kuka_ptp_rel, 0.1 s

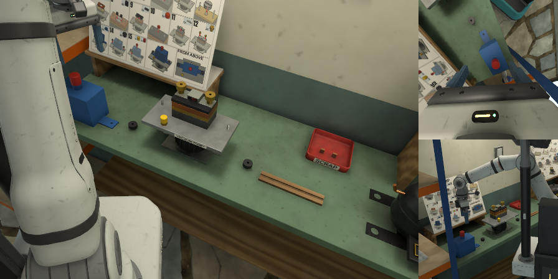R joints -101 20 92 0 68 -27, -36 521 217, 1 0 -100, -80 -60 0, 94. Torso joints 455. Base. Camera 206 -188 648, 11 68 -72, 99 -8 8

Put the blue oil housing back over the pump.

PTP_REL {A1 -0.85, A2 1.29, A3 -0.18, A4 0.19, A5 -1.15, A6 -5.40}
